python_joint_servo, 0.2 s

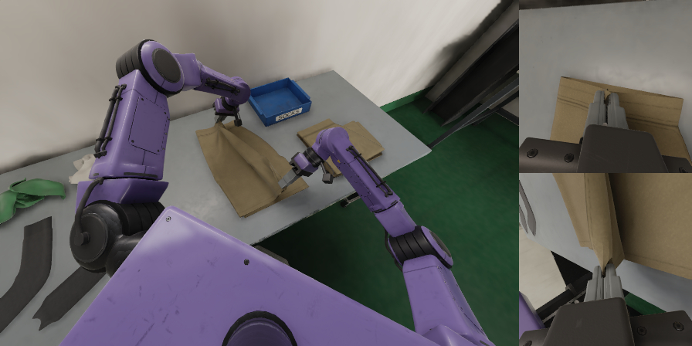R joints 54 13 117 81 -41 -116 48, 389 70 888, -60 43 -67, 53 -41 -74, 4. L joints 115 26 16 71 -50 -76 96, 578 465 865, -7 56 -83, 71 -55 -43, 6. Torso joints 736. Base. Head 26 60. Camera 110 29 1435, 45 22 -87, 43 -90 0
right.servo_j([0.946, 0.227, 2.036, 1.415, -0.714, -2.021, 0.842])
right.gripper.move(0.004)
left.servo_j([2.003, 0.448, 0.280, 1.235, -0.879, -1.322, 1.680])
left.gripper.move(0.006)
torso.move(0.736)
base.move(0.000, 0.000, 0.000)
head.move(0.449, 1.051)

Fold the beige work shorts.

right.servo_j([0.915, 0.235, 2.059, 1.320, -0.726, -2.038, 0.744])
right.gripper.move(0.000)
left.servo_j([1.897, 0.399, 0.322, 1.087, -0.805, -1.389, 1.642])
left.gripper.move(0.004)
base.move(0.000, 0.000, -0.001)
